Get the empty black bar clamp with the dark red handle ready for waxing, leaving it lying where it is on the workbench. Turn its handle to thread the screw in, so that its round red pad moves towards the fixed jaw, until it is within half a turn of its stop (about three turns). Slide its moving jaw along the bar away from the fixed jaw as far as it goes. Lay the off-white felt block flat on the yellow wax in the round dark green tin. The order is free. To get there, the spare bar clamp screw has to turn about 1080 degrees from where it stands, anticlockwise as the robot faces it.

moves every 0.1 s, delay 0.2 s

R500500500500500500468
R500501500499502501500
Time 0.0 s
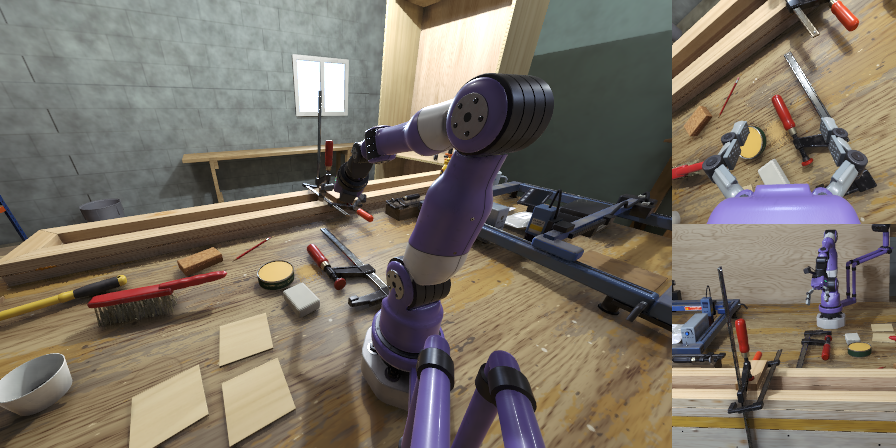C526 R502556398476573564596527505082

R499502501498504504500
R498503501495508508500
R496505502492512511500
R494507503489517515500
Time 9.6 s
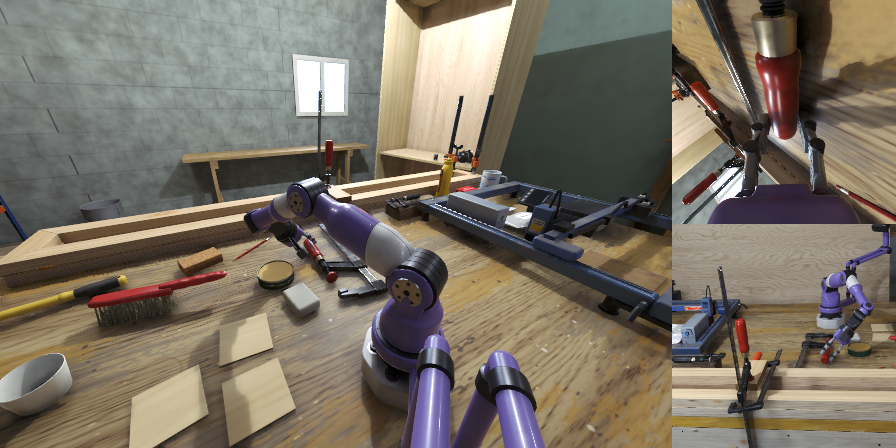C526 R477602421543571556431566470033

hold
hold
hold
hold
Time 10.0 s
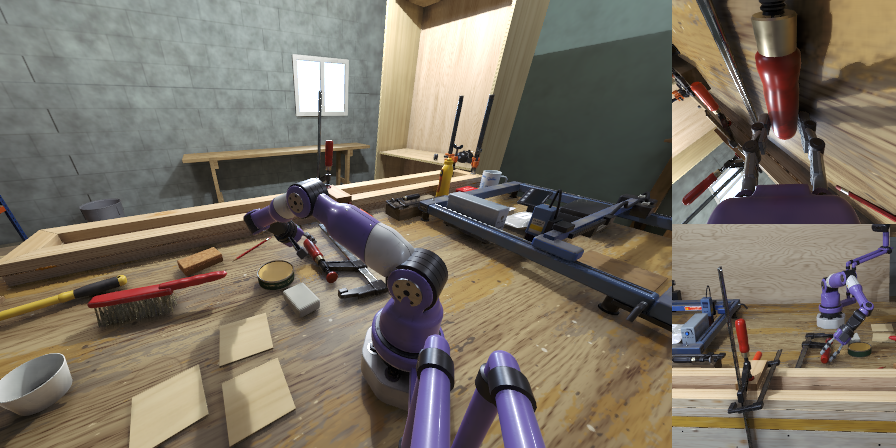C526 R477602421543571556431566470033

hold
hold
hold
R502500502495500511500
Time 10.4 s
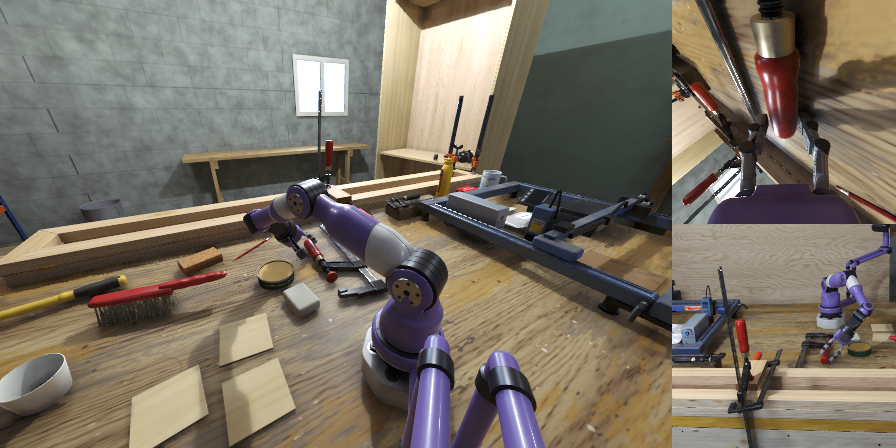C526 R477603421543571556431566470039

R503499504488500529500
R504499504483500541500
R504499502480500545500
R504499501479500546500
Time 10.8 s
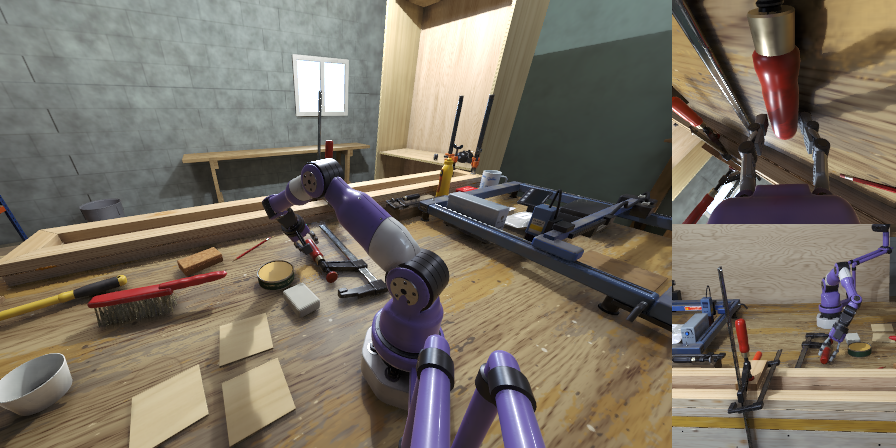C526 R478603423514589544413532463040

R504499500480500546500
R503498500485500536500
R502498500493499518500
R501499501
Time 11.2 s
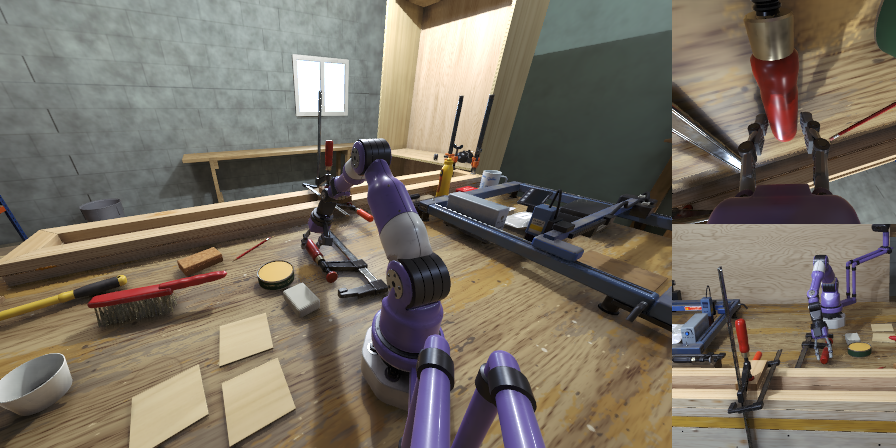C526 R480603423457588518414465463040

R500500500499500501500
R500500500
hold
R500500501501500500486
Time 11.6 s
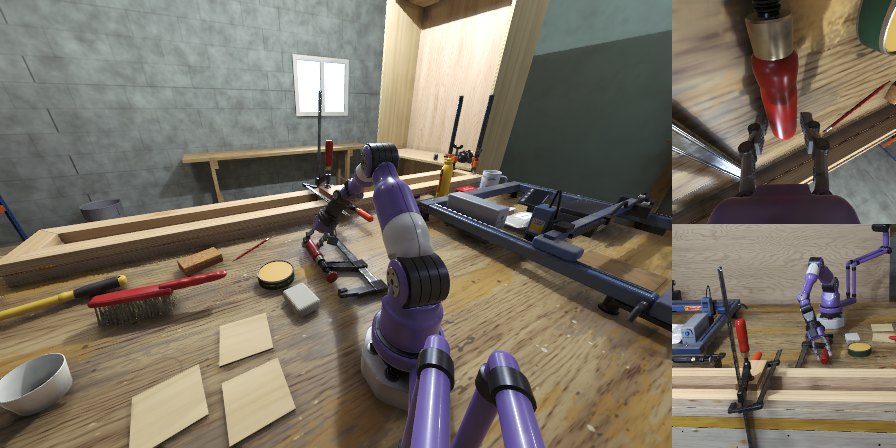C526 R480603423452586516416460464040

hold
R500500500500500500500
hold
hold
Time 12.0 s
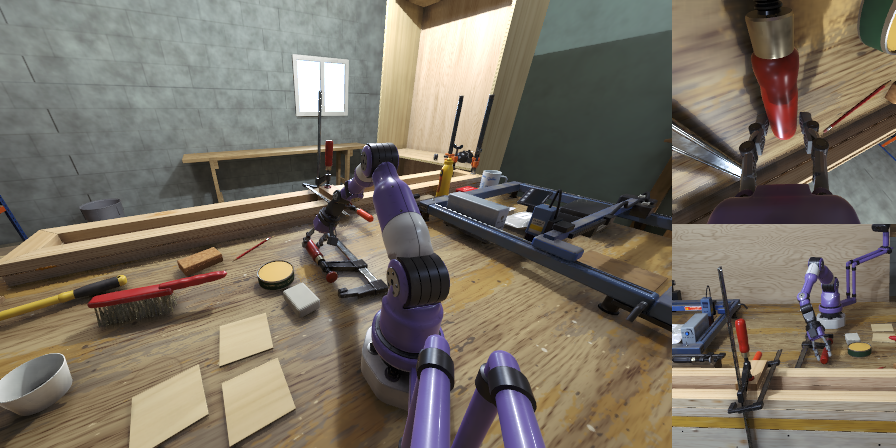C526 R480603423452586517416461464033

hold
R500499499502500495491
R499498499506500486500
R497499498511500474500
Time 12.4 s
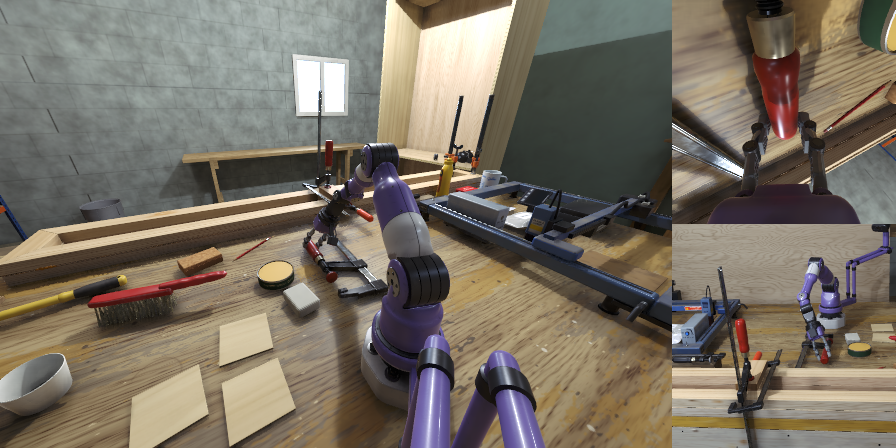C526 R480603423455587518415464463033

R496499498516500463500
R496500498518500458500
R496501498519500456500
R496501498518500461500
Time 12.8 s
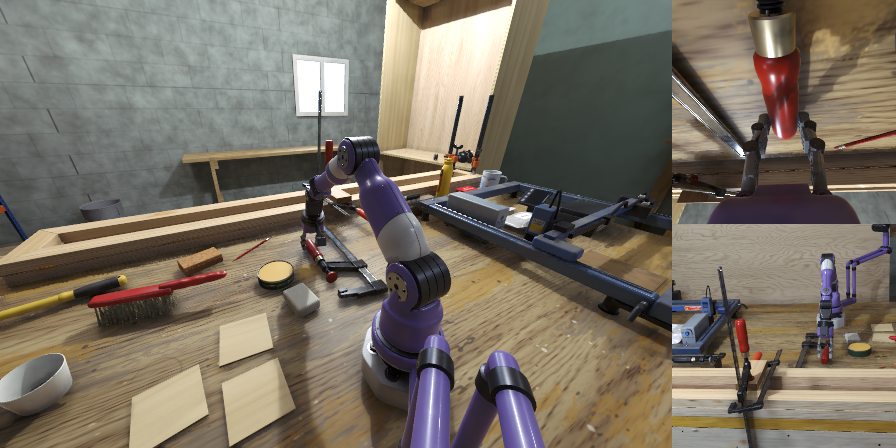C526 R479602423502593538410518461033

R496502498514500470500
R497502498509500481500
R498502499504500492500
hold
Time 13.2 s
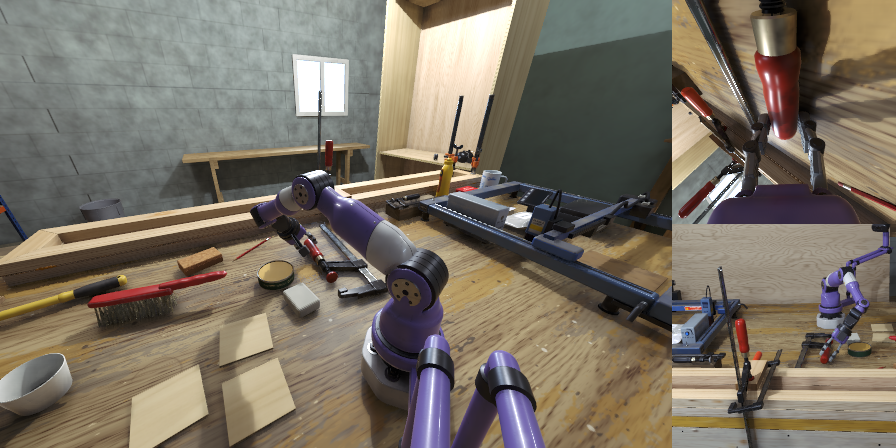C526 R477602422542572555430564470033

R500502500500500500500
hold
R500503500500500500515
R500503500500500500506
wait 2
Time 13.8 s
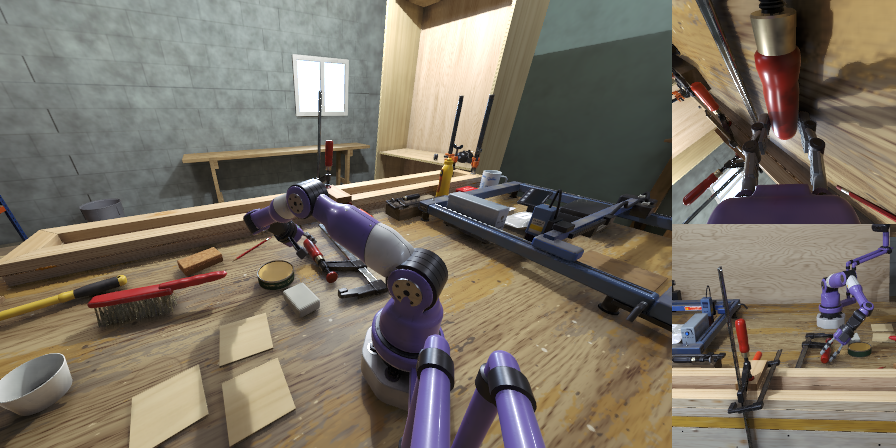C526 R477602422543571556431566470034

hold
hold
hold
hold
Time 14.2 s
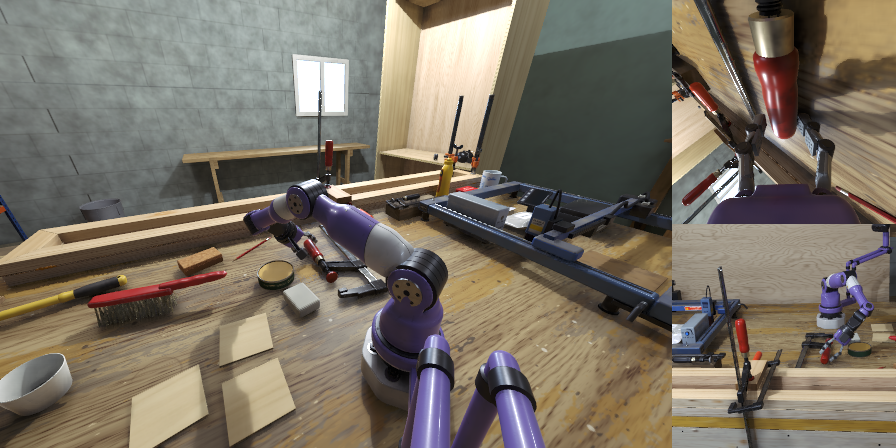C526 R477603422543571556431566470038

R501500502496500509500
R503500503489500526500
R504499503484500538500
R504498501481500543500
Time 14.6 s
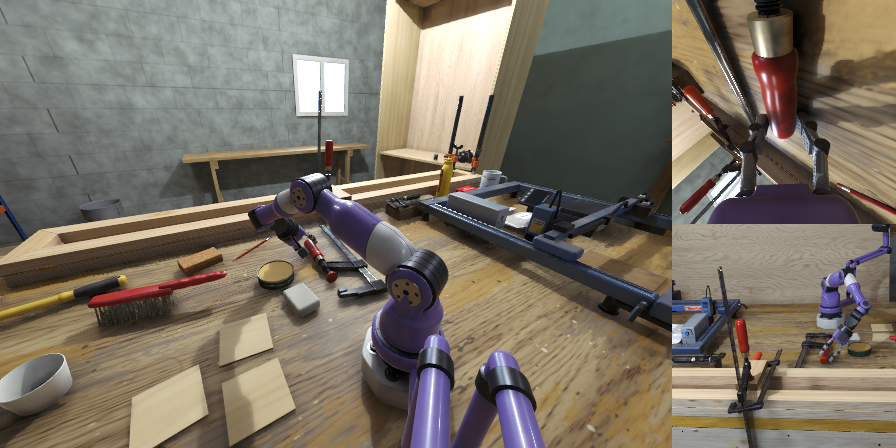C526 R478603423529581550420550466039

R503498500480500545500
R503499500480500546500
R503498501483500539500
R502498500491499522500
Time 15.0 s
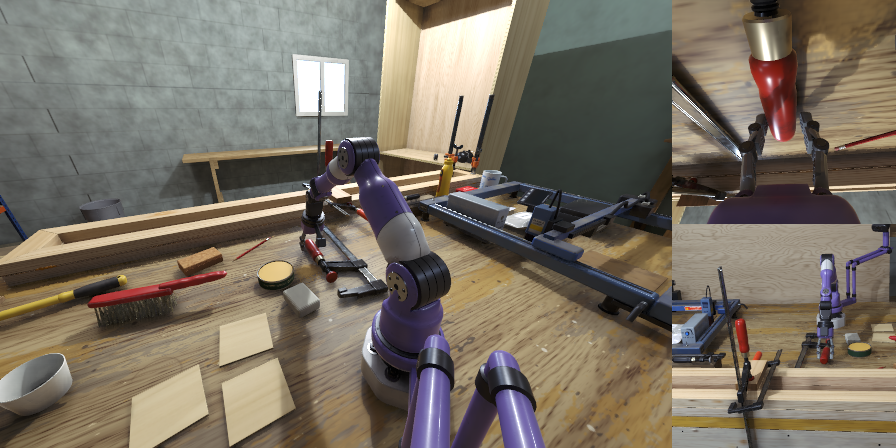C526 R479603423470592524410481462039

hold
R500500500499500501500
hold
hold
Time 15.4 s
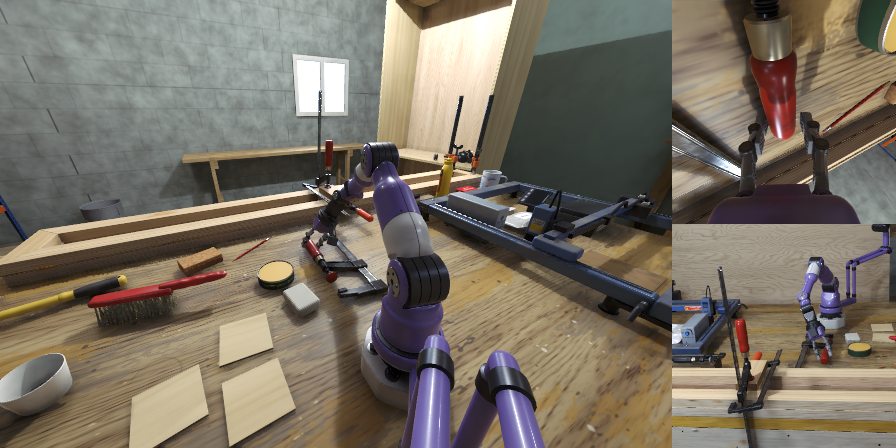C526 R480602423452586517416460464039

R500500500500500500487
hold
hold
hold
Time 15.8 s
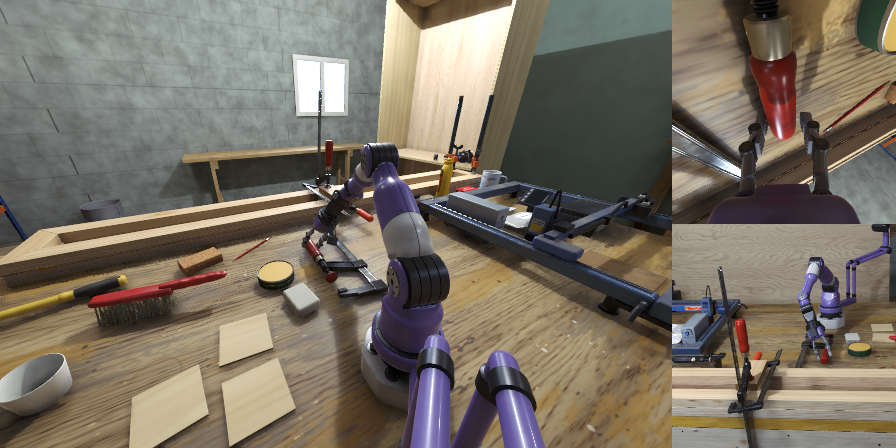C526 R480602423452586516416460464038

hold
hold
R499500500502500497500
R498499500506500488490
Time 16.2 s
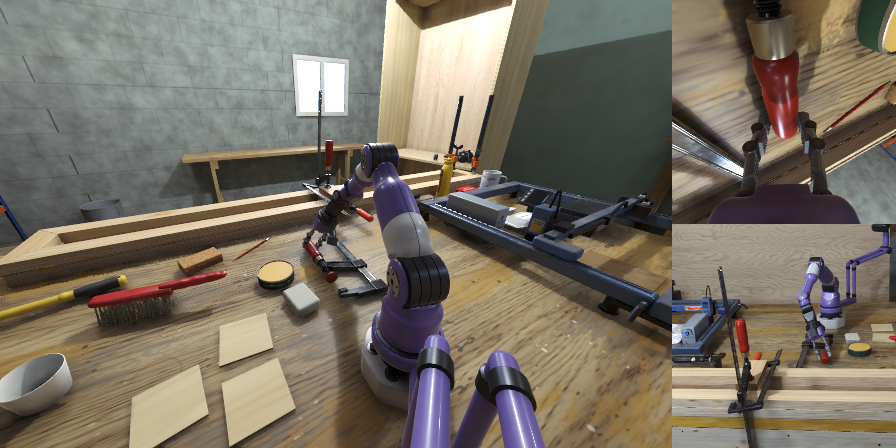C526 R480603423452586516416460464033

R497499500510500477500
R497500500515500465500
R497500499518500458500
R496501498520501456500
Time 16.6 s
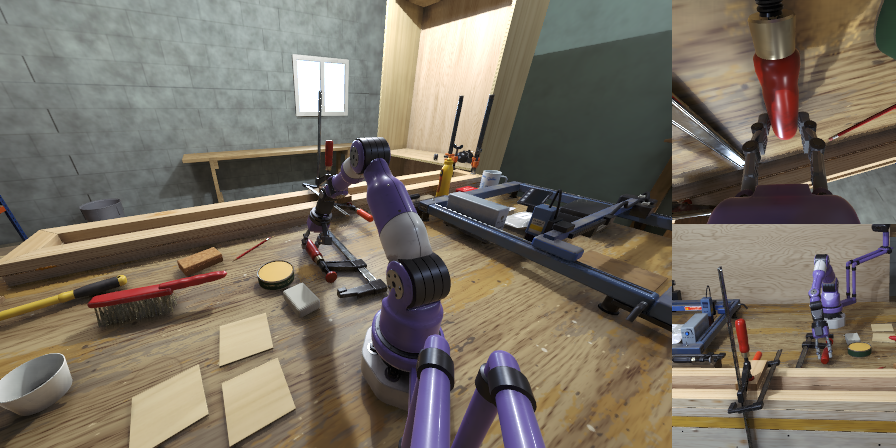C526 R479602423483594530408496460033

R496501497519501459500
R497502496515500467500
R498502497510501478500
R499502498505501490500
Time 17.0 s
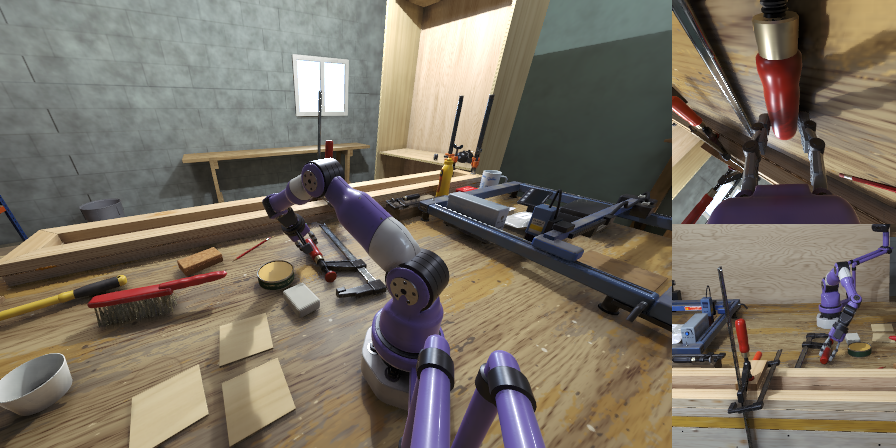C526 R478603422536577553425558467033

hold
R501503499
hold
hold
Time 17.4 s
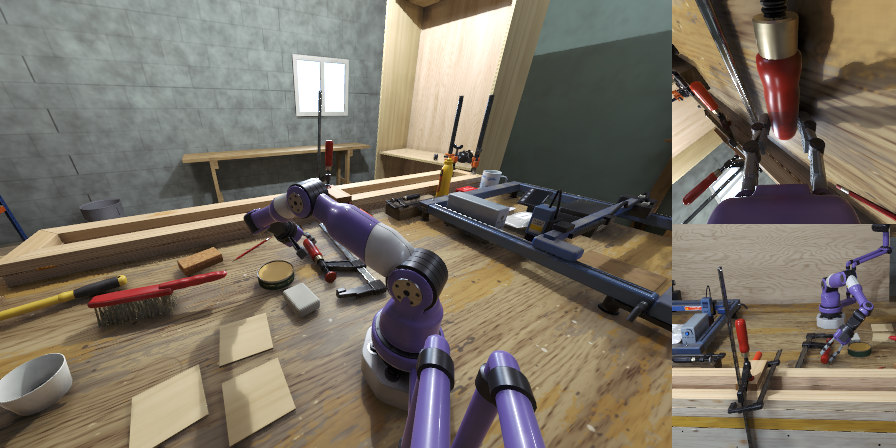C526 R477602422542571556431565470033

R501503499500501499514
R501503499500501499507
hold
hold
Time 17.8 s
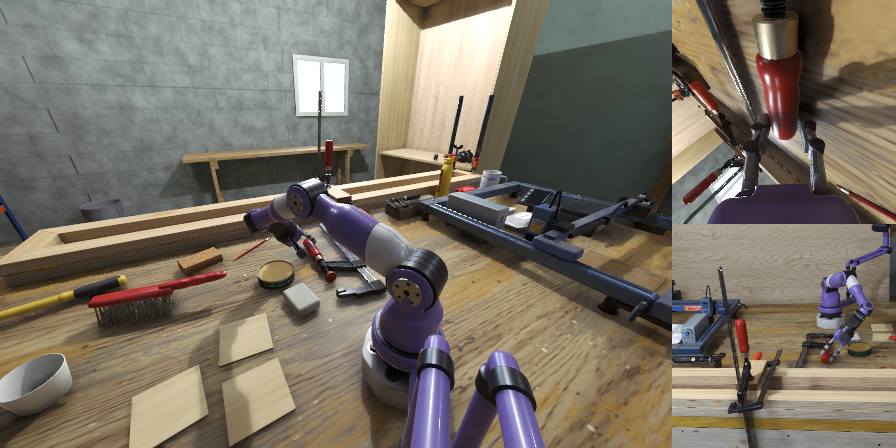C526 R477602422543571556431566470033

hold
hold
R502501500497500506500
R503501502490500522500
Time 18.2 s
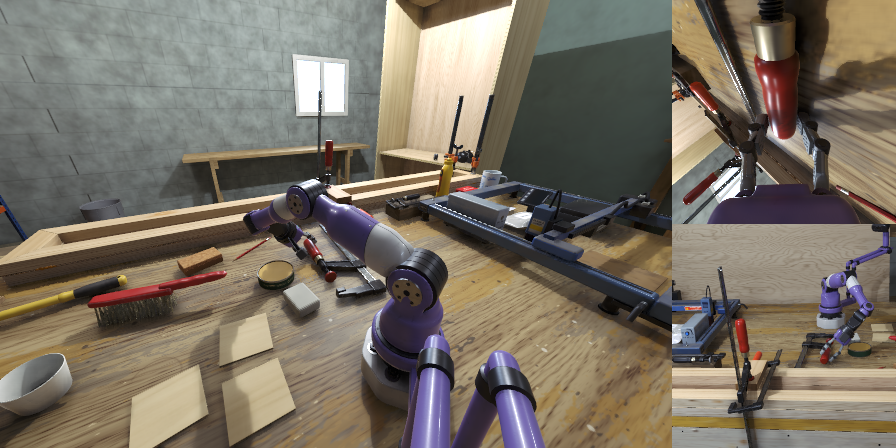C526 R477603422543571556431566470039

R504500503484500536500
R505499502480500543500
R505499501480500545500
R504499501480500546500
